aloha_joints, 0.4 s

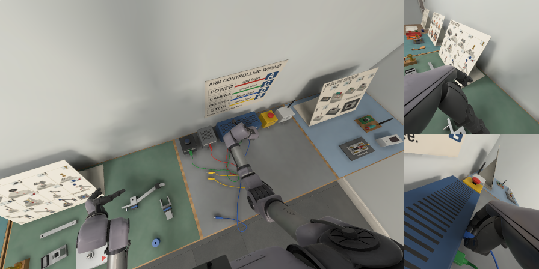R joints 11 3 74 -37 -81 93, 479 -410 851, 7 -4 -100, 4 -100 4, 12, tips 14 32 124, 21 58 125, 5 59 125, -12 42 56, -28 39 51. L joints -28 19 132 -13 -70 103, 367 370 993, 54 -29 -79, -28 -95 15, 96, tips 15 12 123, 26 -105 124, 5 -106 125, -16 -106 122, -40 -102 103. Torso joints 565. Base. Head -18 65. Camera 218 -19 1656, 40 -13 -91, -31 -95 0
[-0.491, 0.330, 2.310, -0.225, -1.219, 1.805, 1.00, 0.015, 0.012, 0.123, 0.026, -0.105, 0.124, 0.005, -0.106, 0.125, -0.016, -0.106, 0.122, -0.040, -0.102, 0.103, 0.201, 0.059, 1.283, -0.637, -1.411, 1.626, 0.12, 0.014, 0.032, 0.124, 0.021, 0.058, 0.125, 0.005, 0.059, 0.125, -0.012, 0.042, 0.056, -0.028, 0.039, 0.051, 0.565, 0.000, 0.000, 0.000, -0.314, 1.135]

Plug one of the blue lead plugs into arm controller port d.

[-0.491, 0.330, 2.310, -0.225, -1.219, 1.805, 1.00, 0.015, 0.012, 0.123, 0.026, -0.105, 0.124, 0.005, -0.106, 0.125, -0.016, -0.106, 0.122, -0.040, -0.102, 0.103, 0.201, 0.057, 1.290, -0.639, -1.418, 1.622, 0.01, 0.017, 0.055, 0.116, 0.020, 0.046, 0.120, 0.005, 0.049, 0.120, -0.011, 0.041, 0.057, -0.027, 0.039, 0.051, 0.565, 0.000, 0.000, 0.000, -0.314, 1.135]
